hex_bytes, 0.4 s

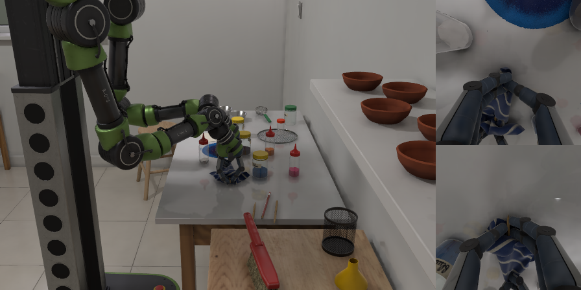R 35 709 1454, 0 100 -2, -100 0 -10, 2, tips 0 -10 146, 12 9 147, -12 9 147. L 31 706 1592, 0 100 0, 97 0 23, 0, tips 0 2 141, 12 -3 143, -12 -7 145. Base. Camera 728, 0 37 93, 100 1 0

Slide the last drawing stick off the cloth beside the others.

9828057F97FD7FF81BFFF800800800800800800800800800800800800800800800FFF800800800800800800800800800800800800
